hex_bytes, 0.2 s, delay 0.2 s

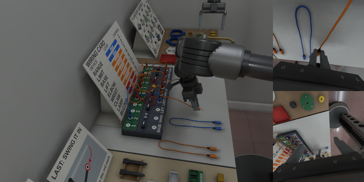R 352 495 1102, -10 91 -41, 97 0 -23, 100. L 211 683 716, 29 95 -11, 35 0 94, 12. Base. Camera 739, -5 63 78, 100 8 0

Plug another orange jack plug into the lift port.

80080080080080080017785F7CA77681D9818C8FEF800800800
